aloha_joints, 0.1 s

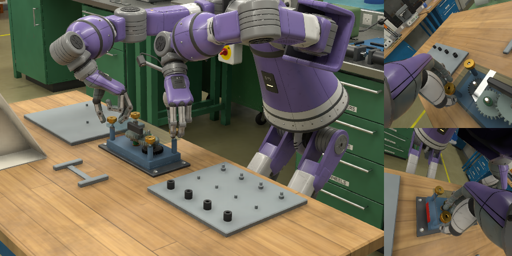R joints 118 15 -93 43 126 -104 -115, 552 -85 94, 0 2 -100, -83 56 1, 32, tips 15 23 124, 24 70 125, 6 70 125, -10 40 66. L joints 136 19 -113 109 83 -102 152, 474 89 94, 0 0 -100, -41 -91 0, 32, tips 15 -23 124, 24 -70 125, 6 -71 125, -10 -40 66. Torso joints 404. Base. Camera 1408 1311 662, -59 -73 -34, -78 63 1
[2.372, 0.325, -1.969, 1.902, 1.457, -1.776, 2.660, 0.33, 0.015, -0.023, 0.124, 0.024, -0.070, 0.125, 0.006, -0.071, 0.125, -0.010, -0.040, 0.066, 2.056, 0.262, -1.630, 0.759, 2.205, -1.807, -2.004, 0.33, 0.015, 0.023, 0.124, 0.024, 0.070, 0.125, 0.006, 0.070, 0.125, -0.010, 0.040, 0.066, 0.404, 0.000, 0.000, 0.000]

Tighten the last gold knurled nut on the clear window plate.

[2.383, 0.283, -1.993, 1.824, 1.554, -1.787, 2.746, 0.24, 0.015, -0.027, 0.124, 0.024, -0.066, 0.125, 0.006, -0.066, 0.125, -0.010, -0.040, 0.065, 2.062, 0.178, -1.651, 0.643, 2.159, -1.908, -2.164, 0.24, 0.015, 0.028, 0.124, 0.024, 0.066, 0.125, 0.006, 0.067, 0.125, -0.010, 0.040, 0.066, 0.404, 0.000, 0.000, 0.000]
